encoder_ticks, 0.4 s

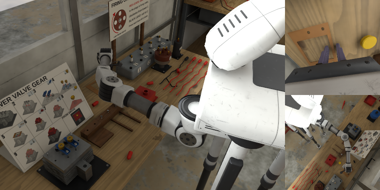R joints 8 94 103 62 80 80 44, 752 -405 12, 0 0 -100, -92 39 0, 24. Torso joints 644. Base. Camera 256 667 957, 20 -74 -64, -95 -30 5
2144,3117,3224,2750,2958,2960,2548,24,644,0,0,2048

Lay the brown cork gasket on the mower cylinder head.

2144,3116,3225,2749,2958,2960,2548,0,644,0,0,2048
